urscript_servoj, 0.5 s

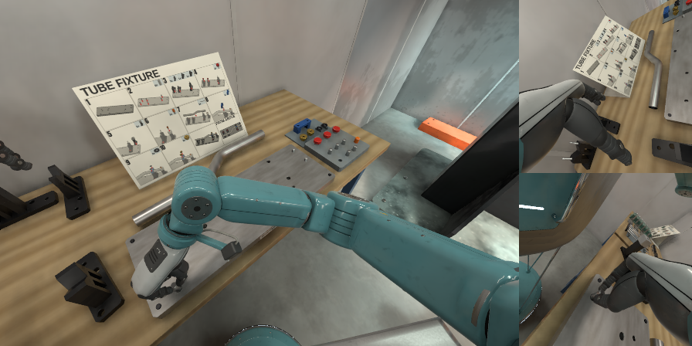R joints 59 -1 -70 104 71 -81 -29, 274 137 905, -1 3 -100, -50 87 2, 1, tips 16 35 124, 16 57 126, 6 45 63. L joints 80 94 -47 132 89 -75 30, 396 359 1098, 0 0 -100, -99 17 0, 96, tips 15 12 123, 21 -106 124, 4 -106 125. Torso joints 284. Base. Camera 155 -13 1337, 66 -11 -75, -17 -99 0
servoj([1.0230, -0.0120, -1.2166, 1.8098, 1.2411, -1.4128, -0.5045]) # right
rq_move(253) # right
set_thumb([0.016, 0.035, 0.124]) # right
set_index([0.016, 0.057, 0.126]) # right
set_middle([0.006, 0.045, 0.063]) # right
servoj([1.3992, 1.6394, -0.8196, 2.2968, 1.5562, -1.3152, 0.5317]) # left
rq_move(0) # left
set_thumb([0.015, 0.012, 0.123]) # left
set_index([0.021, -0.106, 0.124]) # left
set_middle([0.004, -0.106, 0.125]) # left
set_torso([0.284])
set_base([0.000, 0.000, 0.0000])

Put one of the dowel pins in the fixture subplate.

servoj([1.0012, -0.0016, -1.2344, 1.7951, 1.2240, -1.3895, -0.5300]) # right
rq_move(255) # right
set_thumb([0.017, 0.043, 0.122]) # right
set_index([0.017, 0.050, 0.124]) # right
set_base([0.000, 0.000, 0.0001])
